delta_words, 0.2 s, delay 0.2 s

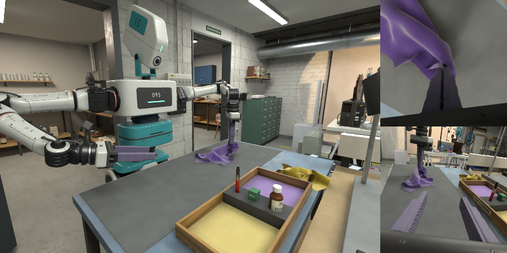R -147 219 607, 87 17 46, 47 -1 -88, 64. L 227 290 978, 0 100 0, -1 0 100, 2. Base. Camera 364, 0 20 98, 100 1 0

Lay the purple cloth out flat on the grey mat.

R right 0 L left 1 up 2 away 4 cw 16 close 2 B500500500
